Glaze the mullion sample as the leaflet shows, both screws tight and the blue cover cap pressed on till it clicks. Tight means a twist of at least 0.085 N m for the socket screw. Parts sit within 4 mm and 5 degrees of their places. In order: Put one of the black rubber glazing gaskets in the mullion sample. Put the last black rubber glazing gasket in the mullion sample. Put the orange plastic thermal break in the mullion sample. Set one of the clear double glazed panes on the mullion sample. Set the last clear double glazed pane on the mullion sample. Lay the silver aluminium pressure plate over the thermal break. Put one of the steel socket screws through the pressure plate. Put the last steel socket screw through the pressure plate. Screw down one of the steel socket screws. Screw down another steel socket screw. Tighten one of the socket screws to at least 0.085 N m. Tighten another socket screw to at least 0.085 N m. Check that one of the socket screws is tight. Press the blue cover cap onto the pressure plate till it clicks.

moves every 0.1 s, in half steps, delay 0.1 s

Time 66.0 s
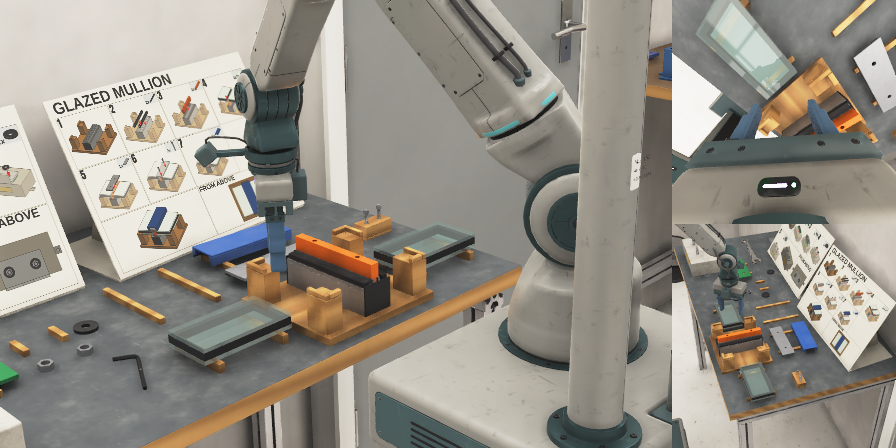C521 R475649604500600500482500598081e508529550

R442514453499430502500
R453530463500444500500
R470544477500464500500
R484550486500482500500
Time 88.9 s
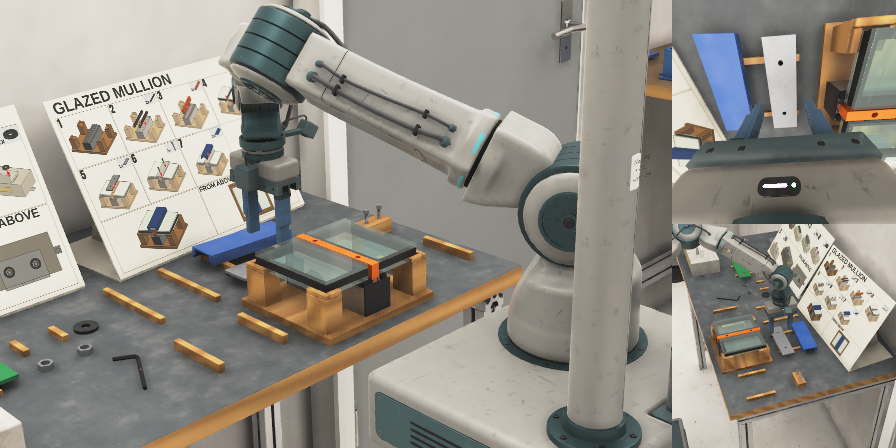C521 R470662653501600499570499428060e483570572

R497530501501502503500
R498516499
R500508500500500500500
R502502501
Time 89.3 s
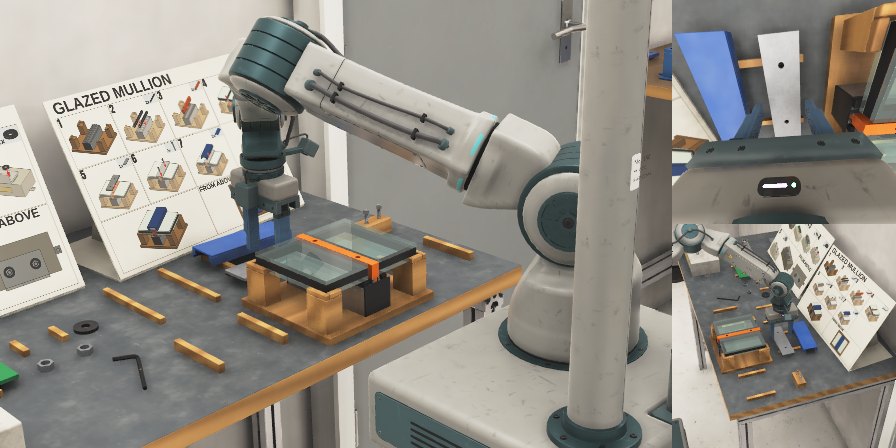C521 R470667654500600500569500427060e483574574

hold
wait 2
R501508498
R503516497
R503520497
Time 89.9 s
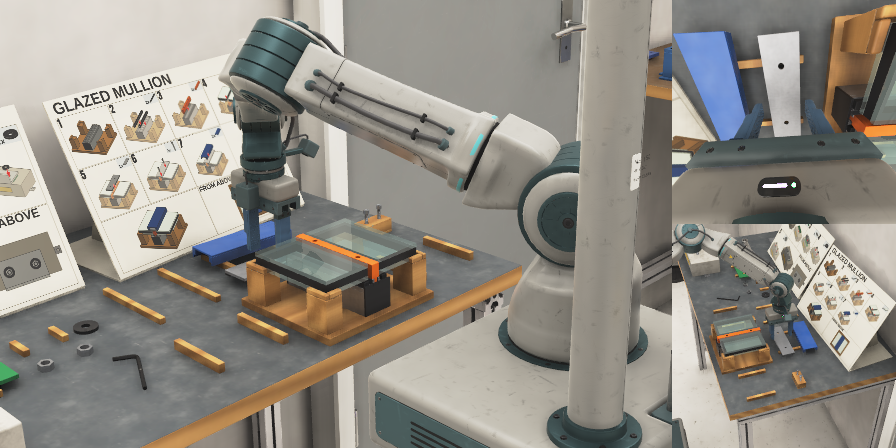C521 R470668654500600500569500428060e483574574

R503514499
R501510498
hold
R500502500
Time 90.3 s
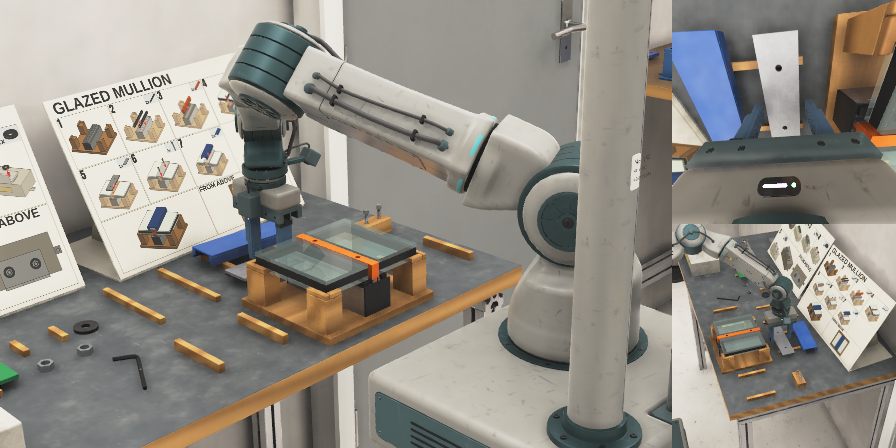C521 R470671653500600500569500428060e482576574

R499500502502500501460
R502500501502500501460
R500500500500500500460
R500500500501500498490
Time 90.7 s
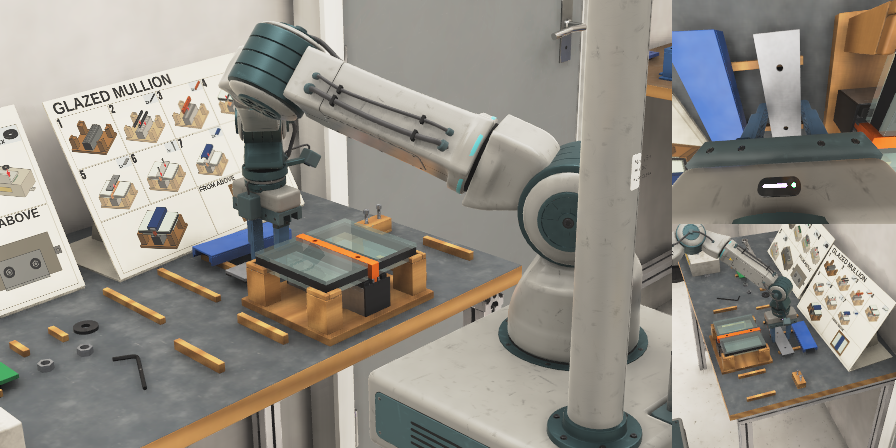C521 R470671653500600500569500428047e482575574

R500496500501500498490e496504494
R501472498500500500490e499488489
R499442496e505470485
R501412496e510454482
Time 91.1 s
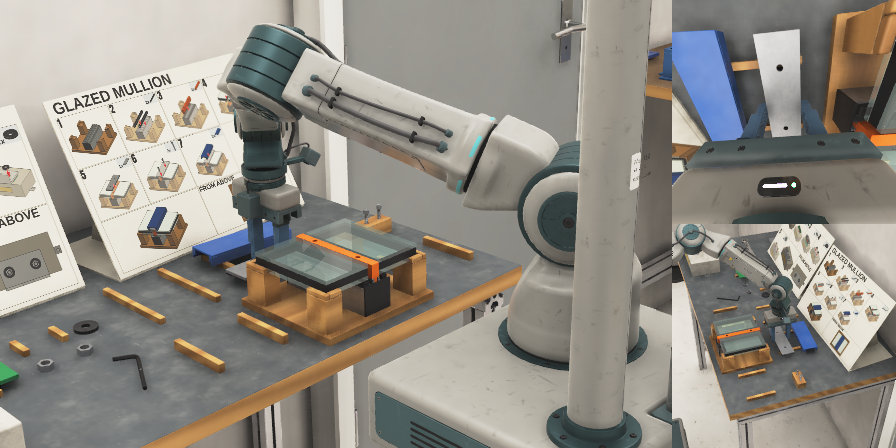C521 R470670653500600500569500427047e482575573

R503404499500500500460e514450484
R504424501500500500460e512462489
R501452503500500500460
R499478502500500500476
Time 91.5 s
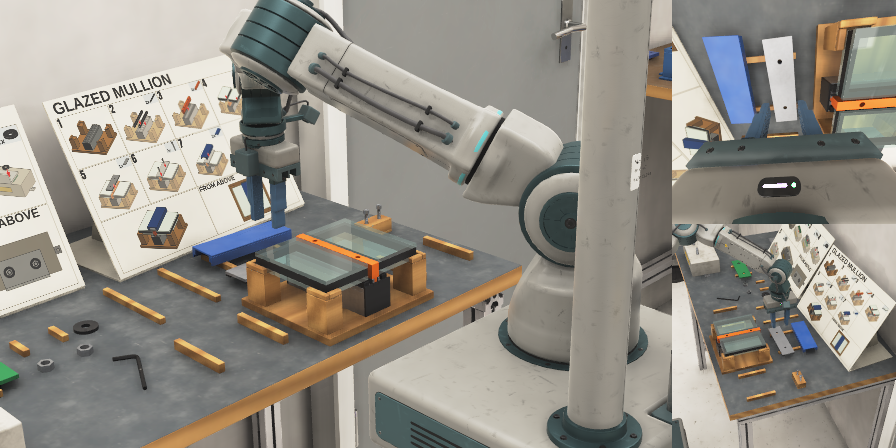C521 R471652653500600500569501428024e484566570

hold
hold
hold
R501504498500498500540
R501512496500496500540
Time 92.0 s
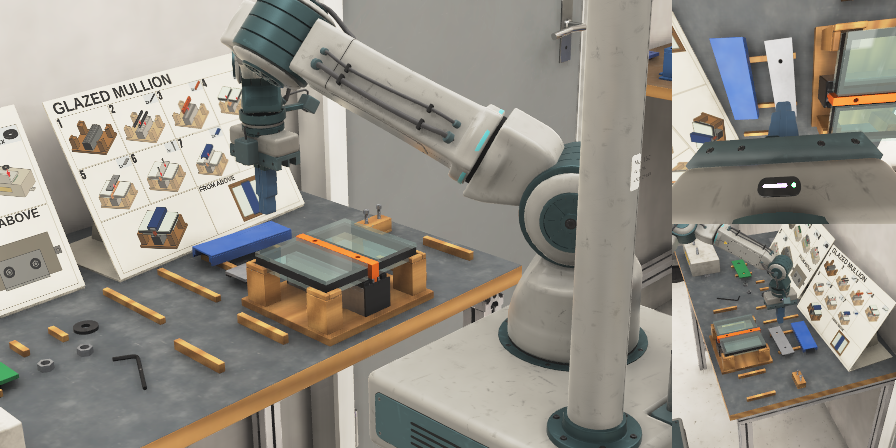C521 R471650653500600500569500427000e485565570

R501538496500498500540
R501566498500500500526
R500570500
R500554500
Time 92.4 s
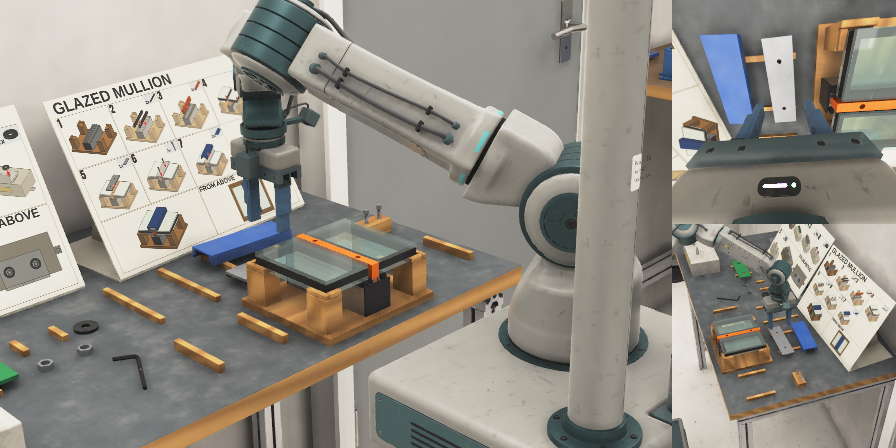C521 R471657652500600500570501428060e484568570

R500532500500500500500
R500524500
R499514502
R500508500
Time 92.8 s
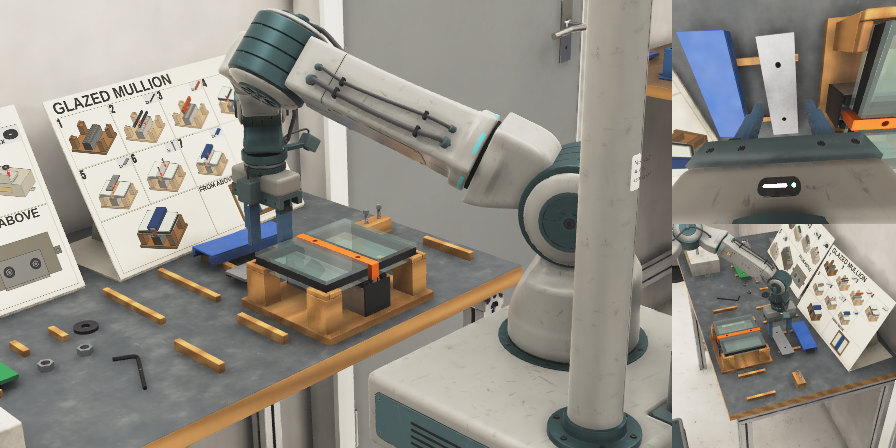C521 R471665652500600500570500428060e483572572

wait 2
R500500500
hold
R500502500
R499512502e496512501
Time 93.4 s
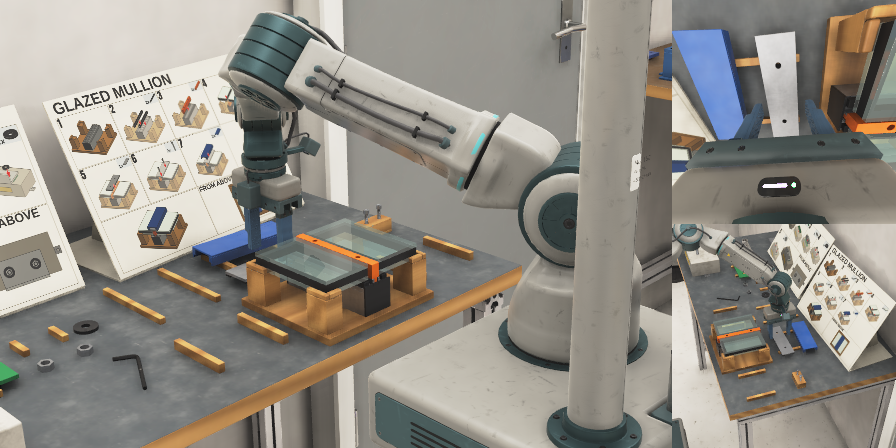C521 R471667652500600500570500429060e483572572

R499520502500498500500e495516503
R499522502e494518504
R499516502e497512503
R499510502e499508504
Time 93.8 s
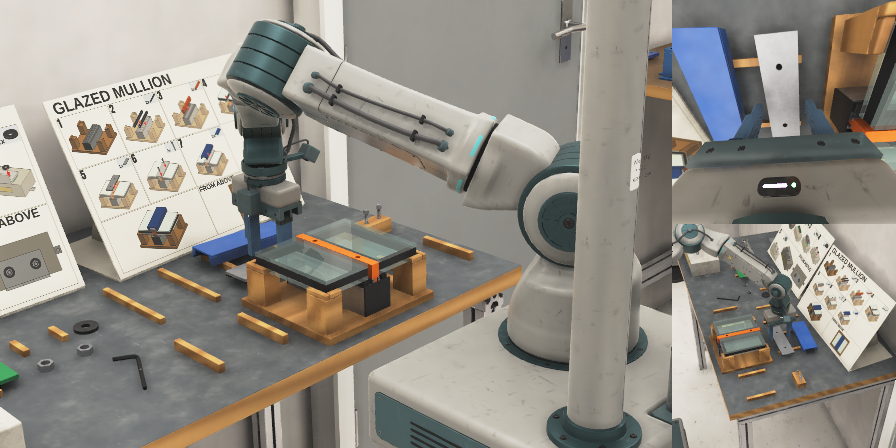C521 R470670653500600500571500429060e482575573

hold
R500502500
R500500500500500500460
R500500500500500500460
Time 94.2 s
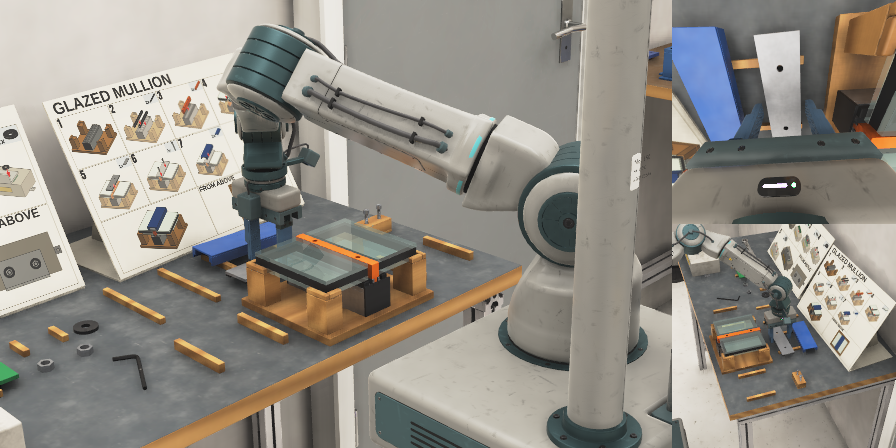C521 R470671653500600500571500429060e482576573

R500500500500500500460
R500500500500500500490
R500500500500500500490
R500500500500500500490
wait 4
R500472500
R498444499
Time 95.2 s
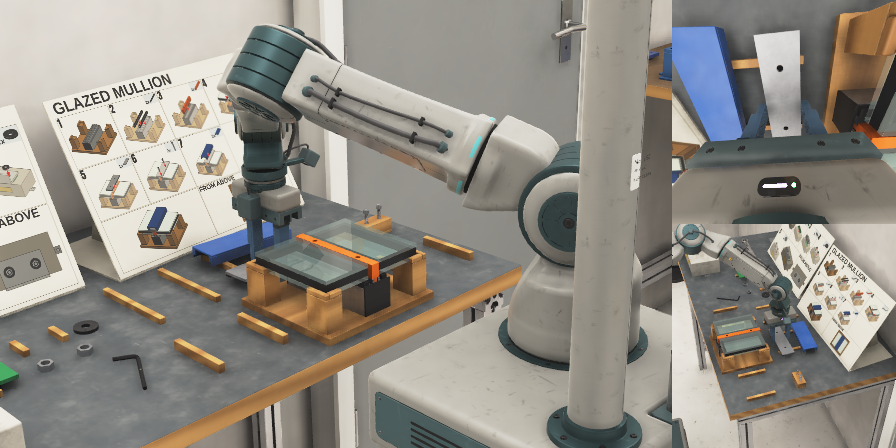C521 R470671653500600500571500429047e482576573

R498416499
R501412498
R500426500
R501450503e504484493
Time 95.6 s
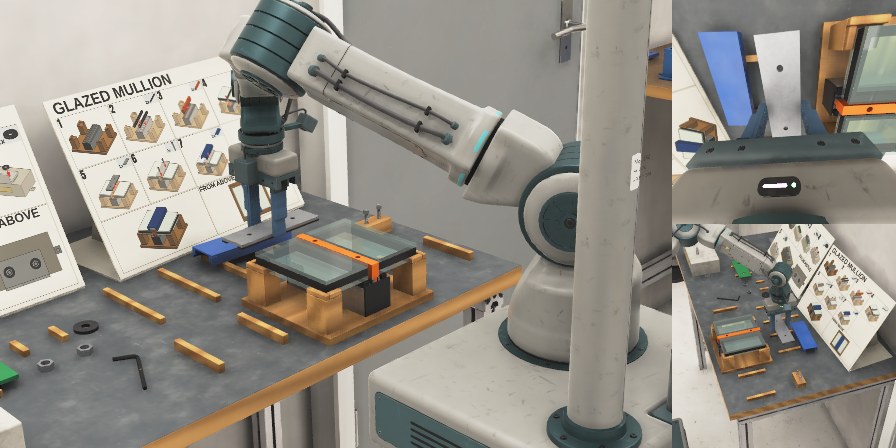C521 R470655653500600500571500429047e484568571

R499476502e501496498
hold
hold
hold
R509498492500486500500
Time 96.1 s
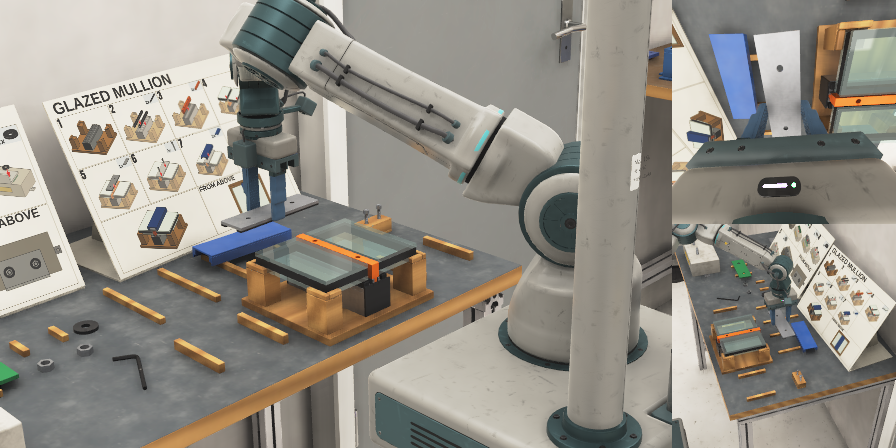C521 R470651653500600500571500429047e485565570

R521496482500468500500
R535492465500448500500
R545494454501432498500
R547494446501424498500e521444467
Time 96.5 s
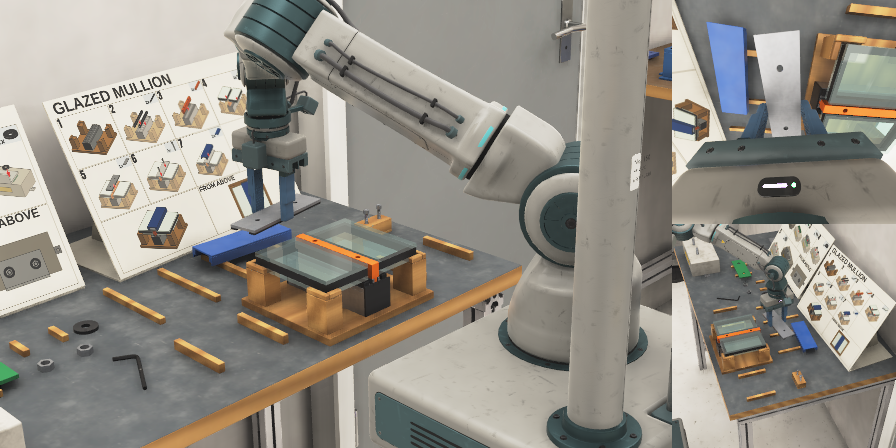C521 R474650649500600500583500445047e486560568

R550494445498422499500e525444468
R550492443498422499500
R550490445500422500500
R550490445501422498500
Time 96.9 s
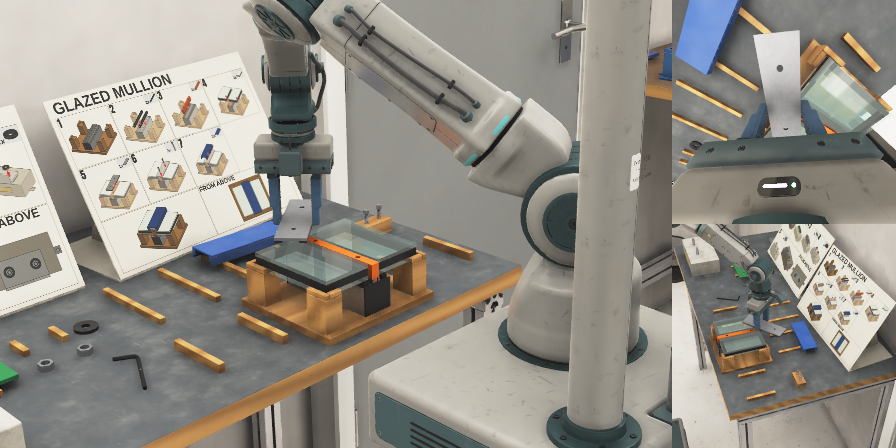C521 R484649638500600500600500496047e492548561

R550490449501424498500
R545492454499430497500
R539494458498440499500e538460487
R530498466498454499500
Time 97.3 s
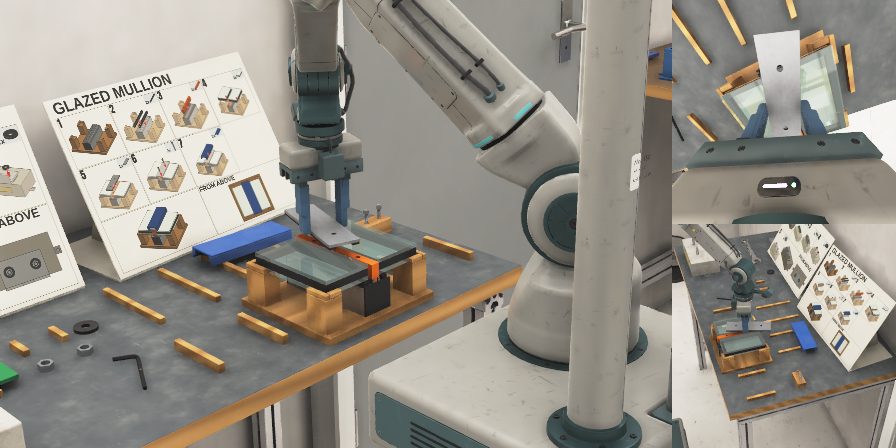C521 R493647628500600501588500548047e502536557

R521502475500468500500
R513508487500482500500
R506514496
R503512499
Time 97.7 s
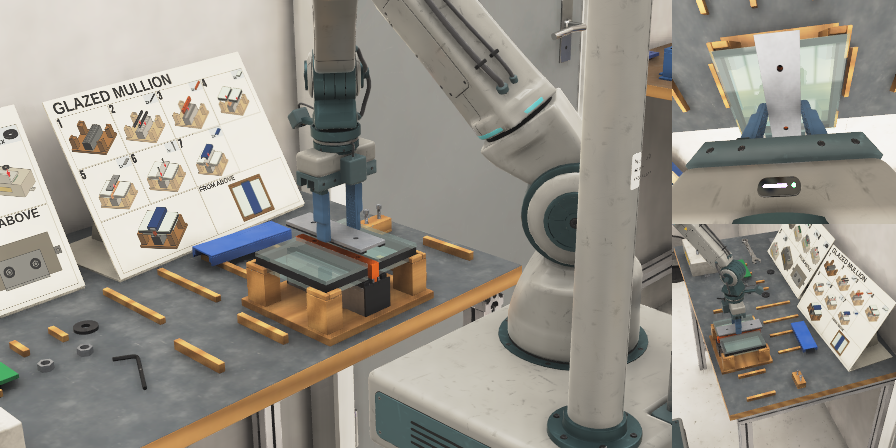C521 R498648622500600500573500568047e507531556

R500508500500500500500
hold
hold
hold
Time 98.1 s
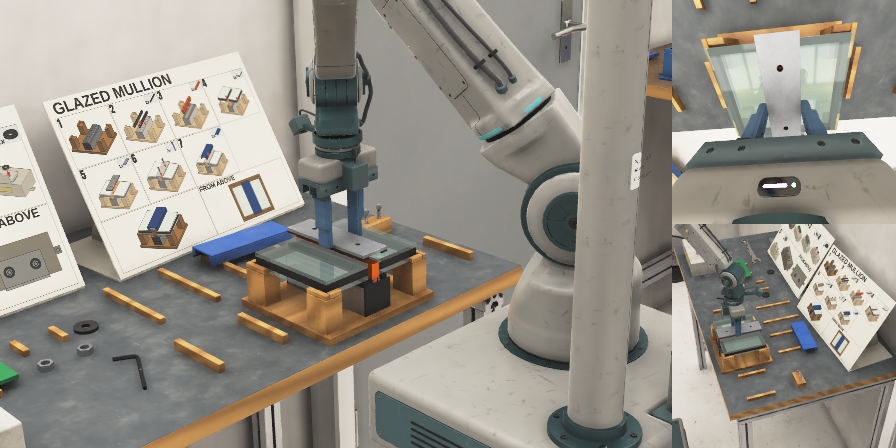C521 R498650622500600500572500569047e506532557

R499506497
R499512497
R501514498
hold
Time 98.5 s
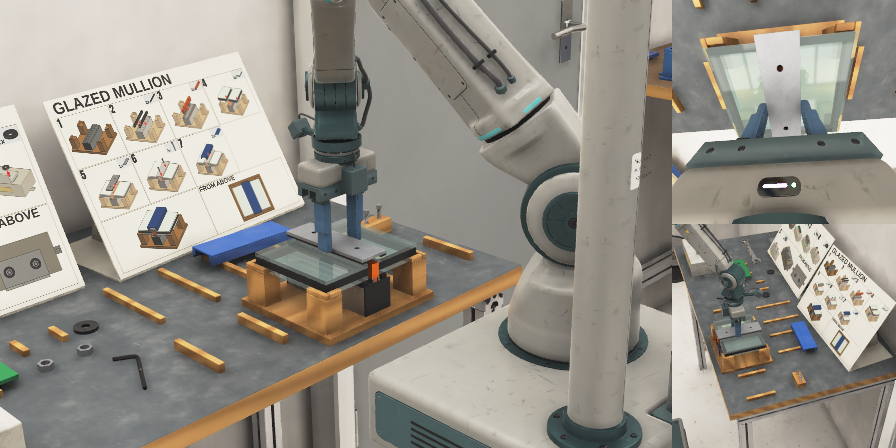C521 R498651622500600500573500569047e506533558

R500502500
hold
hold
R500500500500500500514
R500500500500500500510
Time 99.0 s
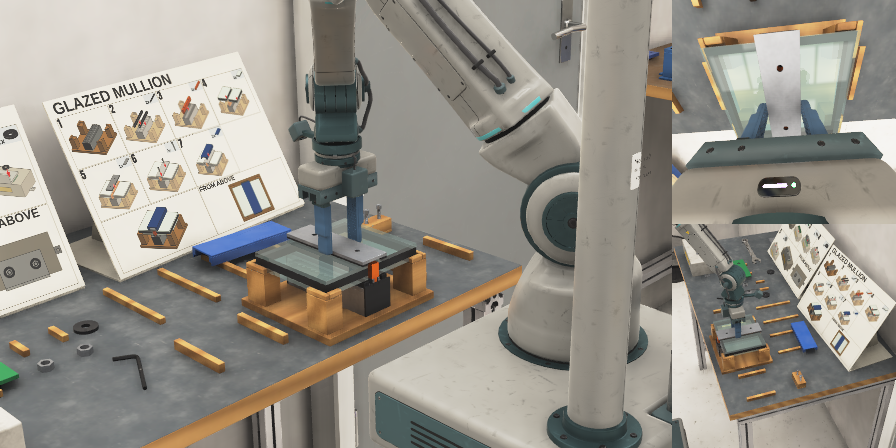C521 R498652622500600500573500569047e505533558

hold
hold
hold
hold
R503482505
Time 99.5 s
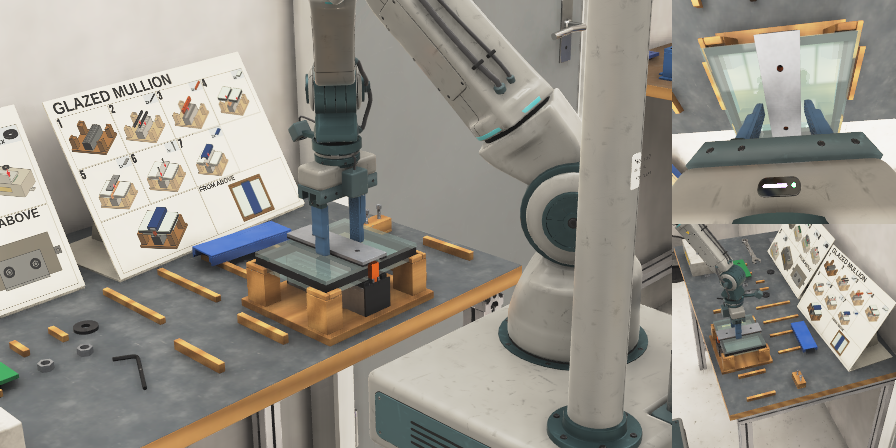C521 R498652622500600500573500569057e505533558

R504466514
R510468541
R514486572500500500488
R516502611e484544573
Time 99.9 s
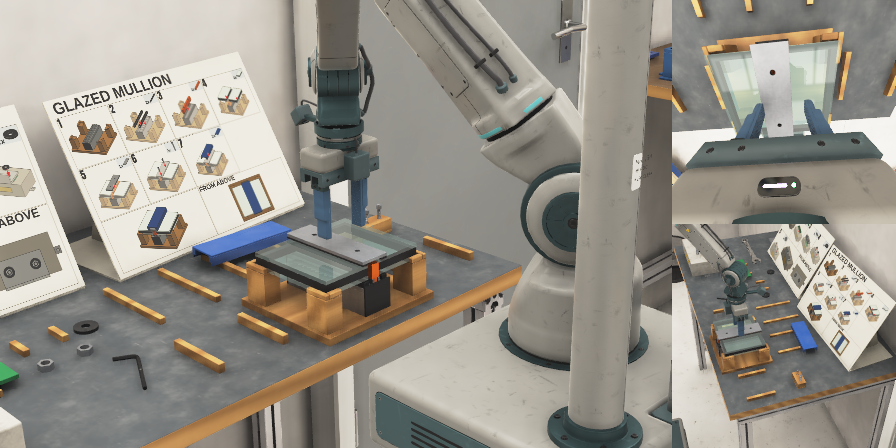C521 R499647627500600500573500569057e507532558

R521508635500500500487e485560592
R525506647e495568604
R525502647500500500489e507568606
R524500645e516572604
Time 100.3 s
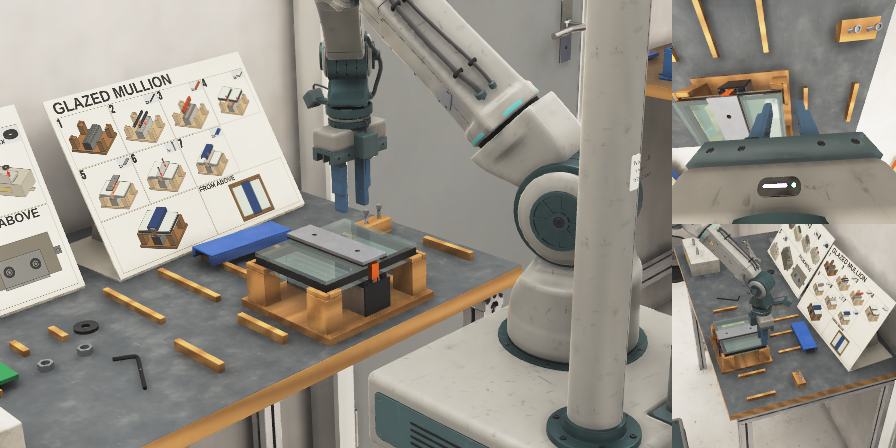C521 R504648654500600500572500569022e505543576

R521502640e526576601
R521514623e529578592
R516528600
R507542563
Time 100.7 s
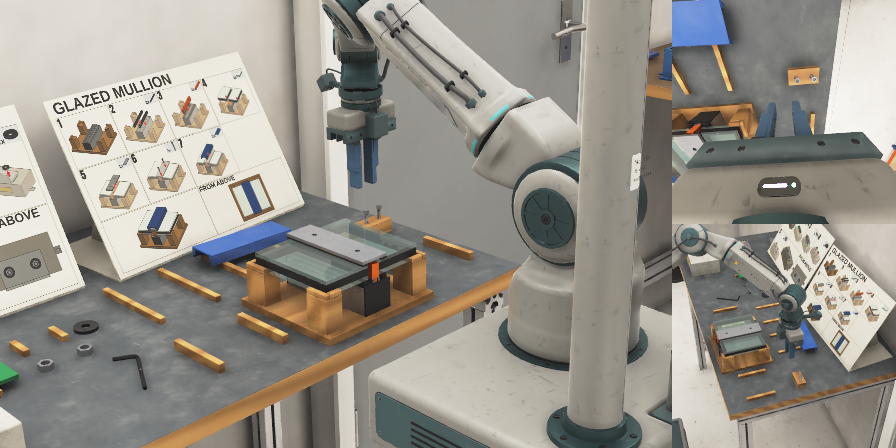C521 R508649681501600499572500569022e509558597

R502548532
R500542513
R499530504
R500518500
